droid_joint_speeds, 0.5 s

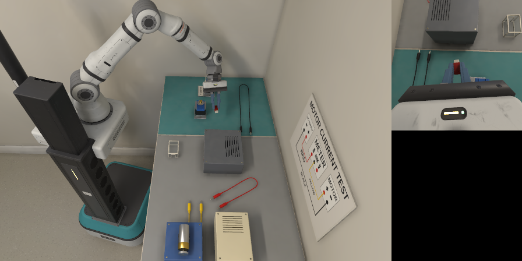R joints 58 43 94 137 -58 129, 253 -544 118, -53 -24 -81, -37 93 -3, 15. Torso joints 569. Base. Camera -666 -679 1045, 62 16 -77, 26 -97 1

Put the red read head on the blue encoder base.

[-0.27, -0.07, 0.16, 0.18, -0.18, 0.32, 1.00, 0.000, 0.000, 0.000, 0.000]
